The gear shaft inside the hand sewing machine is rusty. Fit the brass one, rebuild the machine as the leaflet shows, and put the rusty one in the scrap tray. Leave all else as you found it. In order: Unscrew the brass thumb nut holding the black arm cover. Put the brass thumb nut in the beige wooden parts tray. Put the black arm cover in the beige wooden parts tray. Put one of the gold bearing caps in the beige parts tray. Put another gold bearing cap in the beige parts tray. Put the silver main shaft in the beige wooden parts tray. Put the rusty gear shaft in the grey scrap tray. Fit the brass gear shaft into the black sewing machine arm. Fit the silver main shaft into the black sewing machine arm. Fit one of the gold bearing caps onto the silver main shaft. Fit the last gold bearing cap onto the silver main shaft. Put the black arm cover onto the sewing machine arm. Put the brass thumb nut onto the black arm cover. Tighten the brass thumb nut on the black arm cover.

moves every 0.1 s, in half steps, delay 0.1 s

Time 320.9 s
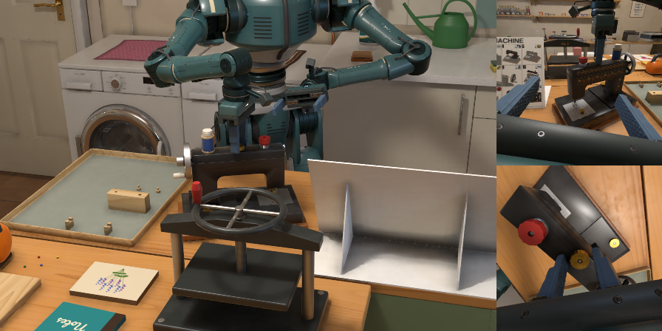C524 R488667650502600497461498408037e438631703 L523662698463507407410523538110e618645760

hold
R500498500500498500500
R500498500500488500500
R500500500500474500500
R500500500500452500500
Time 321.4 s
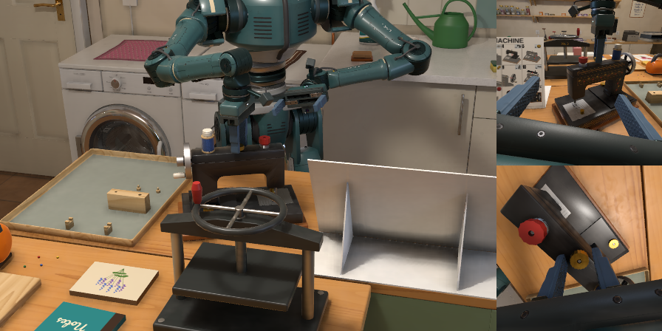C524 R489667649502600497464498407037e438631703 L523662698463507407410523538110e618645760

R500500498500434500500
R500500498500416500500
R500500500500404500500
R498500500500396500500
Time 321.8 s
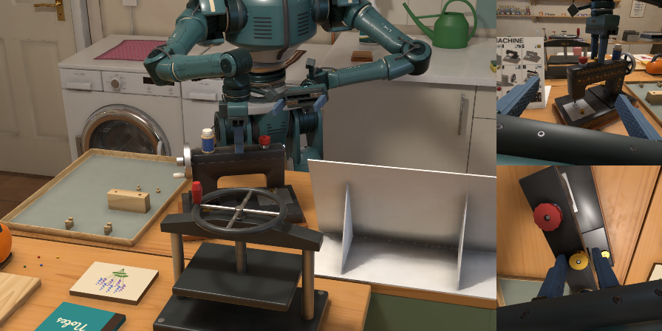C524 R488667649503600499510498401037e438630703 L523662698463507407410523538110e618645760

R500500500500396500500
R500500500500396500500
R500500500498396500500
R500500500498396500500
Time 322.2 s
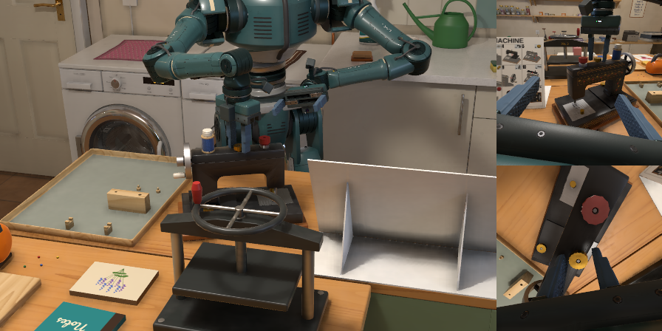C524 R488667650503600501576498435037e437628702 L523662698463507407410523538110e618645760

R500500500500396500500
R500500500500396500500
R498500498500396500500
R498500500500396500500
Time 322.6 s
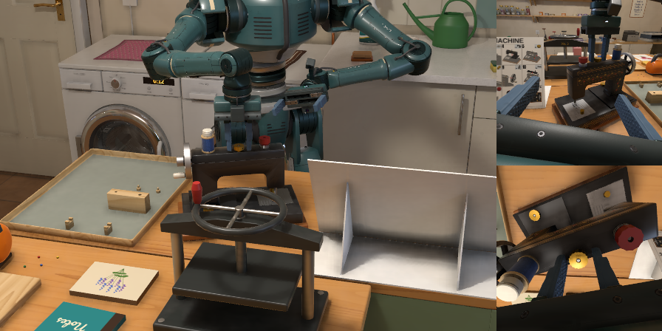C524 R487667649502600503600498508037e437626702 L523662698463507407410523538110e618645760

R500500500500396500500
R500500500500396500500
R500500500500396500500
R500500500500396500500
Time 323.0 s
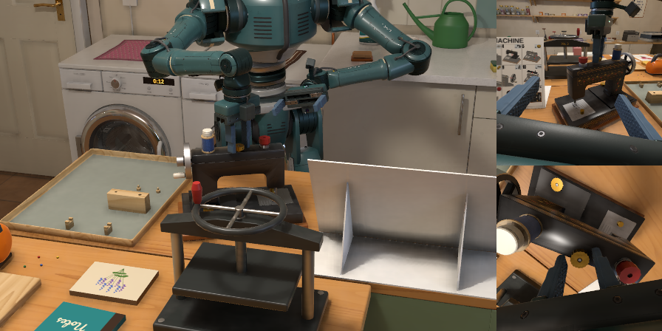C524 R487667649499600503566498575037e436625702 L523662698463507407410523538110e618645760

R502498500500396500500
R502498500500396500500
R500500502500396500500
R500500500500396500500
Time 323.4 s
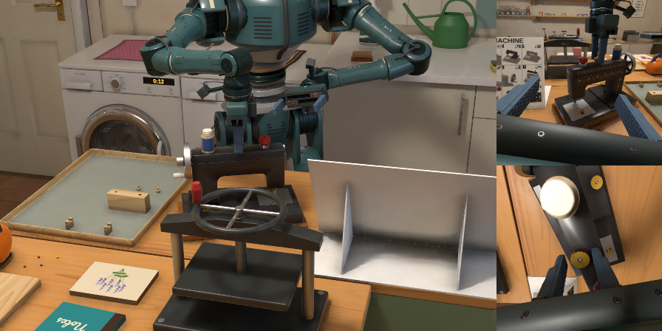C524 R487667648497600502495498600037e436623702 L523662698463507407410523538110e618645760

R500500500500396500500
R502500500500396500500
R500500500500396500500
R500500498500396500500
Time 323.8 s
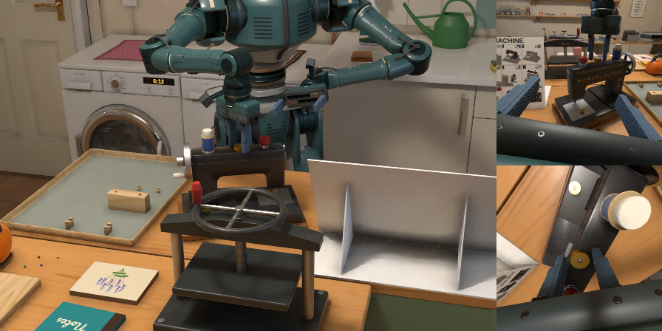C524 R488667648497600499426498568037e436622702 L523662698463507407410523538110e618645760

R500500498500396500500
R502500500500396500500
R500500500500398500500
R498500500500410500500
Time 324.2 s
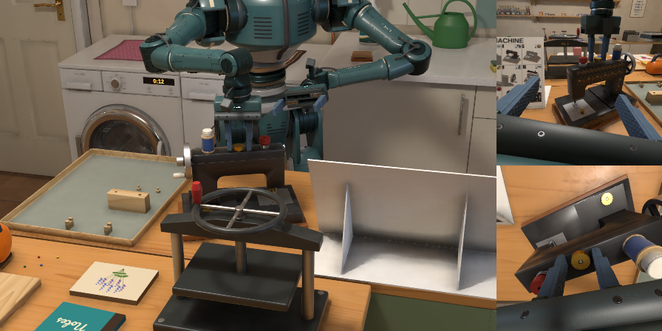C524 R489667648498600497400498497037e436621702 L523662698463507407410523538110e618645760

R498500500500426500500
R500500500500456500500
R500500500
R500500500500498502500
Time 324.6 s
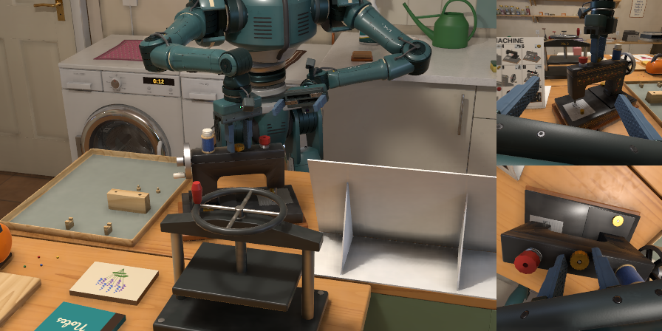C524 R489667649500600497415498447037e435621702 L523662698463507407410523538110e618645760

hold
R500500500500500500463
hold
hold
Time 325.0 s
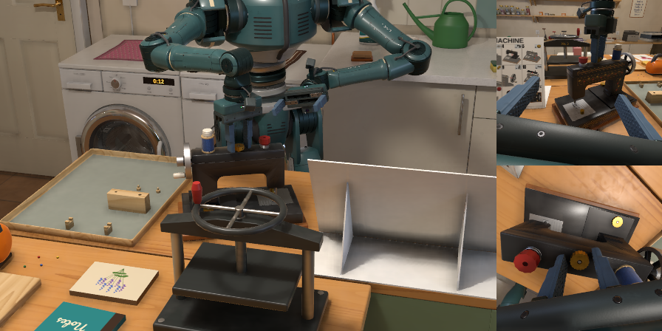C524 R489667649500600497416498446037e436621702 L523662698463507407410523538110e618645760

hold
hold
hold
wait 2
R500500500500512500500
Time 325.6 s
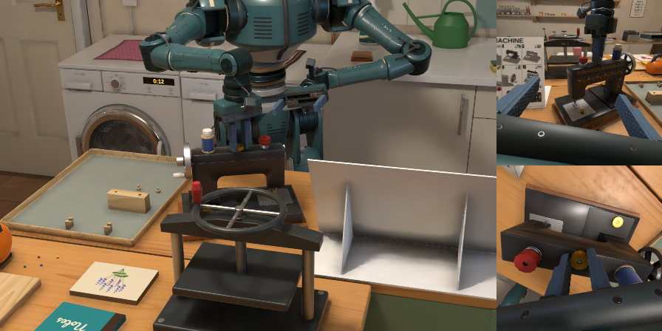C524 R489667649500600497416498446024e435621702 L523662698463507407410523538110e618645760

R500500500500526500500
R500500500500542500500
R500500502500556500500
R502500502500572500500
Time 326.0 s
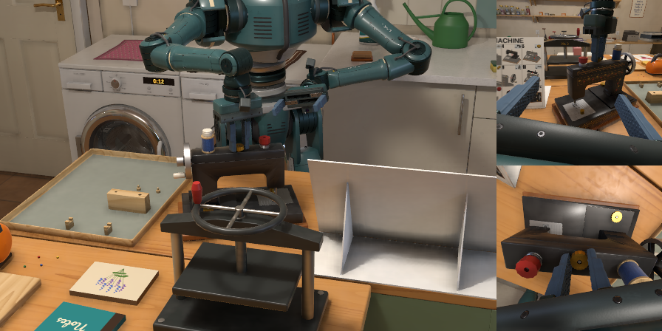C524 R489667648499600497408498462024e435621702 L523662698463507407410523538110e618645760

R502500502500584500500
R502500502500590500500
R502500502500590500500
R502500502500590500500
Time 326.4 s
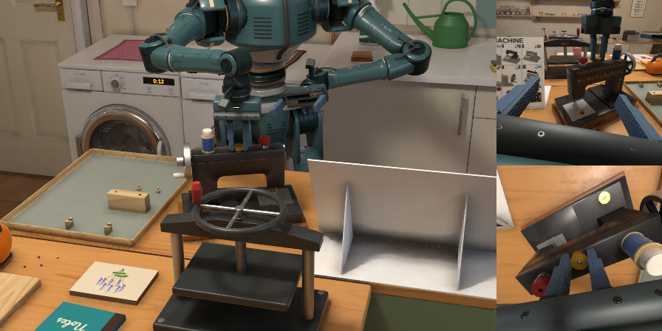C524 R488667648498600498402498520024e435622702 L523662698463507407410523538110e618645760

R502500502500590500500
R502500502500590500500
R502500502500588500500
R504500501500580500500
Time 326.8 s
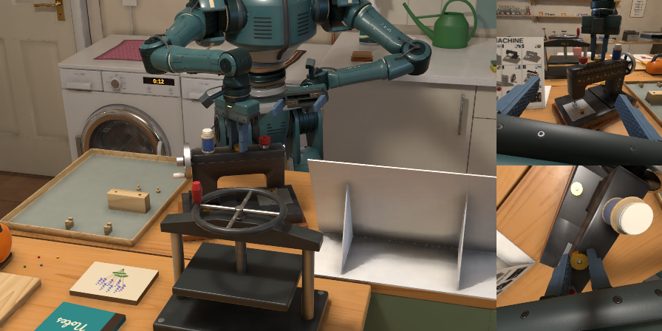C524 R487667648497600500436498577024e435623702 L523662698463507407410523538110e618645760

R504500501500566500500
R504500501500538500500
hold
hold
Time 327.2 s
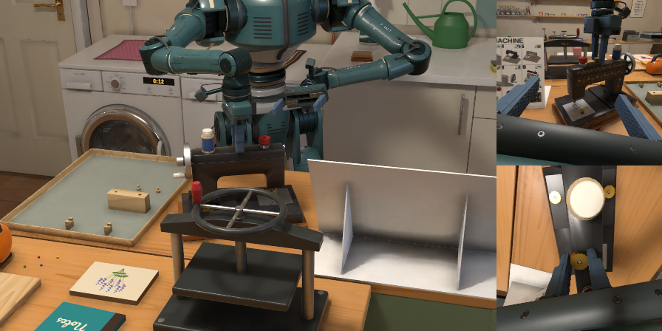C524 R487667648497600501477498597024e436623702 L523662698463507407410523538110e618645760

R504500499500520498500
R504500499500542498500
R504500499500550500500
R504502499500548500500
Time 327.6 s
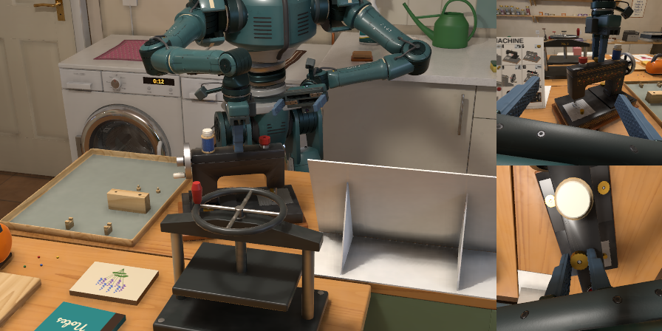C524 R487667648497600502493498600024e436623702 L523662698463507407410523538110e618645760

R504502499500530500500
hold
hold
R504502499498520498500
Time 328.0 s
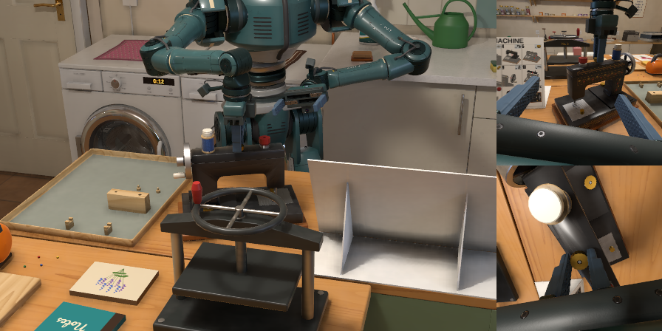C524 R487667649497600503516498599024e436624702 L523662698463507407410523538110e618645760

R504502499498542498500
R504502499500552500500
R504502497500548500500
R504502497500530500500
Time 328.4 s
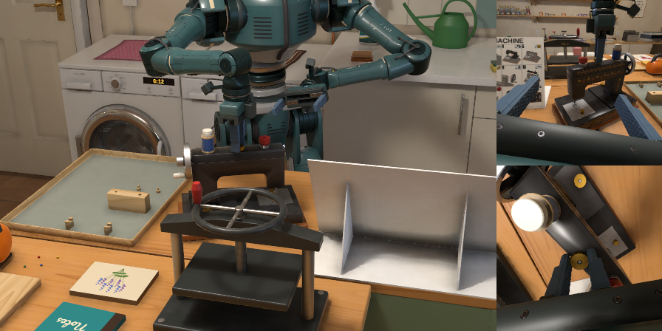C524 R486667649498600503540498592024e436624702 L523662698463507407410523538110e618645760

hold
R504502497498502498500
hold
hold
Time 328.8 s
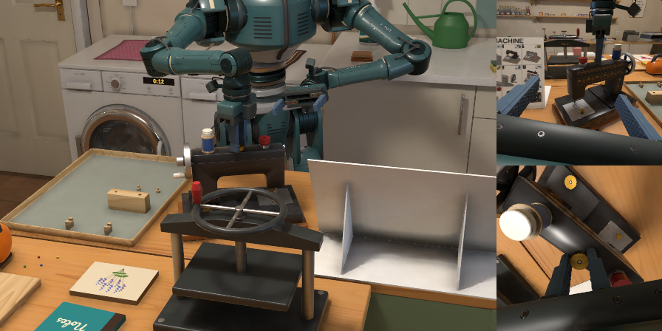C524 R486667649498600503552498586024e436624702 L523662698463507407410523538110e618645760

R504502497498520500500
R504502497498542500500
R504502497498552498500
R504500497498548498500
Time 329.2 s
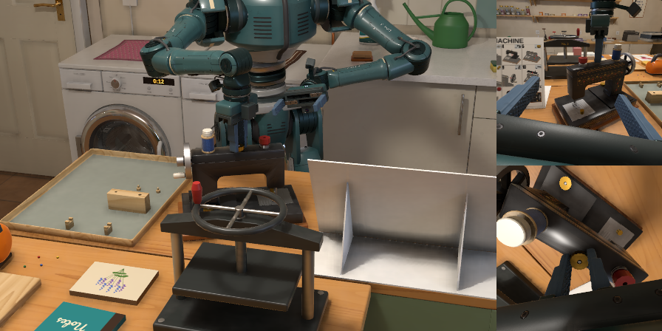C524 R486667649499600503564498577024e436625702 L523662698463507407410523538110e618645760

R504500497500530500500
R504500497500512500500
hold
hold
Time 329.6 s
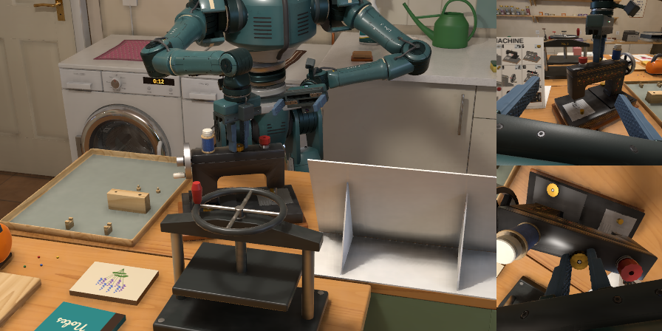C524 R487667650499600504580498560024e436625702 L523662698463507407410523538110e618645760

R503500496498522498500
R503500496498542498500
R503500496498550500500
R503500496498548500500
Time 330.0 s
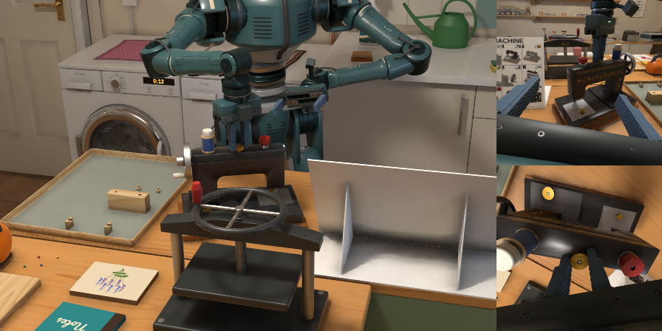C524 R487667650500600504588498547024e436625702 L523662698463507407410523538110e618645760

R503500496498532500500
hold
hold
R501500496498516500500
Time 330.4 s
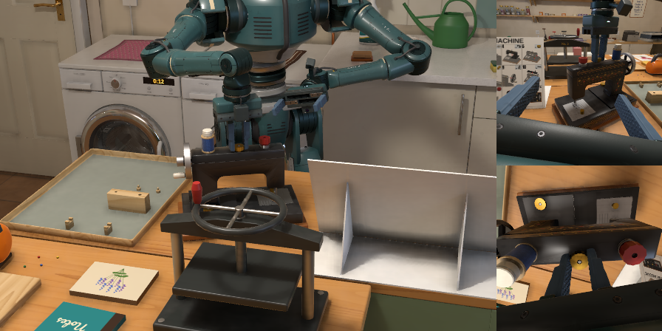C524 R487667650501600503596498526024e436626702 L523662698463507407410523538110e618645760

R503502496498526500500
R501502496498520500500
hold
hold
